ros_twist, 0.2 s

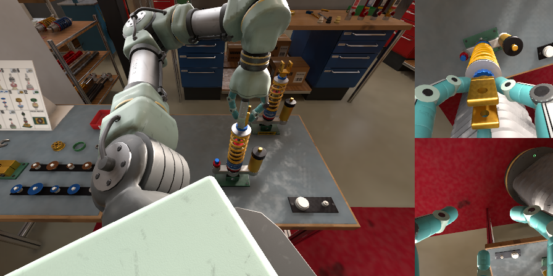R 334 -374 1131, 0 0 -100, -34 94 0, 73, tips 0 -44 146, 39 22 146, -38 22 146. L 322 336 1055, 0 -2 -100, 95 -31 0, 29, tips 0 21 146, 19 -12 146, -20 -11 146. Base. Head 61 48. Camera 62 69 1370, 32 59 -74, 88 -48 0

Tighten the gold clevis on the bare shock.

right_twist: {linear: {x: 0.000, y: 0.000, z: 0.000}, angular: {x: 0.00, y: 0.00, z: 0.00}}
right_gripper: {position: 0.073}
right_thumb: {thumb_x: 0.000, thumb_y: 0.000, thumb_z: 0.000}
right_index: {index_x: 0.000, index_y: 0.000, index_z: 0.000}
right_middle: {middle_x: 0.000, middle_y: 0.000, middle_z: 0.000}
left_twist: {linear: {x: -0.003, y: -0.003, z: -0.002}, angular: {x: 0.03, y: 0.00, z: -1.98}}
left_gripper: {position: 0.014}
left_thumb: {thumb_x: 0.000, thumb_y: 0.000, thumb_z: 0.000}
left_index: {index_x: 0.000, index_y: 0.000, index_z: 0.000}
left_middle: {middle_x: 0.000, middle_y: 0.000, middle_z: 0.000}
cmd_vel: {linear: {x: 0.000, y: 0.000}, angular: {z: 0.00}}
head: {pan: 0.00, tilt: 0.00}
